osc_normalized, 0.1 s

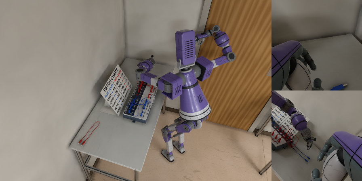R 286 -380 418, 17 21 -96, 58 77 27, 10, tips 18 29 107, 17 65 108, 7 44 74, -10 40 66. L 650 -5 93, 31 -34 -89, -74 -68 0, 11, tips 17 -29 107, 18 -65 108, 7 -44 74, -10 -40 66. Base. Camera -715 1108 1466, 57 -43 -70, -60 -80 -1

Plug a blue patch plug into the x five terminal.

[0.000, 0.000, 0.000, 0.000, 0.000, 0.000, 0.78, 0.000, 0.000, 0.000, 0.000, 0.000, 0.000, 0.000, 0.000, 0.000, 0.000, 0.000, 0.000, 0.010, -0.015, -0.067, -0.003, -0.004, 0.015, 0.77, 0.000, 0.000, 0.000, 0.000, 0.000, 0.000, 0.000, 0.000, 0.000, 0.000, 0.000, 0.000, 0.000, 0.000, 0.000]
